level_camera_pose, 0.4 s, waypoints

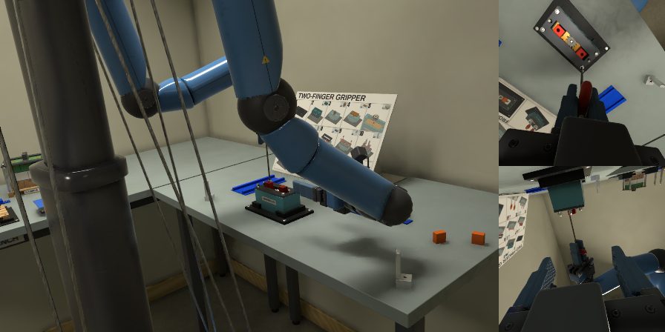R 116 318 943, -56 0 83, -83 0 -56, 80. L 20 247 1139, 0 100 0, -94 0 33, 16. Base. Camera 1238, -3 27 96, 99 10 0
R529579486444500583417500444080 L505562535500600500406500533016 B500500500

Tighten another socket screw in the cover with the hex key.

L505562535500600500435500576009
